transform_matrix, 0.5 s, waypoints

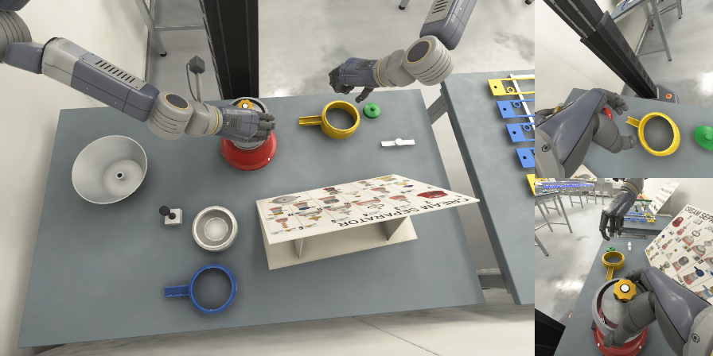R 282 -72 160, -46 27 -84, 50 86 1, 96, tips 16 -19 120, 21 107 124, 4 107 125, -12 103 122, -28 100 105. L 304 198 173, -1 0 -100, 86 50 -1, 50, tips 15 -15 125, 23 -79 126, 7 -79 125, -10 -40 66, -22 -39 60. Base. Camera 655 -171 791, -30 13 -94, 34 94 2
right matrix: -0.731 0.504 -0.460 0.282 0.423 0.864 0.274 -0.072 0.535 0.006 -0.845 0.160; gripper: 0.096; thumb: 0.016 -0.019 0.120; index: 0.021 0.107 0.124; middle: 0.004 0.107 0.125; ring: -0.012 0.103 0.122; little: -0.028 0.100 0.105
left matrix: -0.503 0.864 -0.007 0.304 0.864 0.503 0.001 0.198 0.004 -0.005 -1.000 0.173; gripper: 0.050; thumb: 0.015 -0.015 0.125; index: 0.023 -0.079 0.126; middle: 0.007 -0.079 0.125; ring: -0.010 -0.040 0.066; little: -0.022 -0.039 0.060
base: 0.000 0.000 0.000

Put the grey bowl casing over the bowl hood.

right matrix: -0.729 0.509 -0.458 0.283 0.431 0.861 0.271 -0.073 0.532 0.000 -0.847 0.156; thumb: 0.014 -0.008 0.122; index: 0.020 0.088 0.128; middle: 0.004 0.100 0.125; ring: -0.011 0.097 0.123; little: -0.028 0.101 0.104
left matrix: -0.503 0.864 -0.007 0.303 0.864 0.503 0.002 0.198 0.005 -0.005 -1.000 0.173; index: 0.023 -0.080 0.126; ring: -0.010 -0.040 0.065; little: -0.021 -0.039 0.060
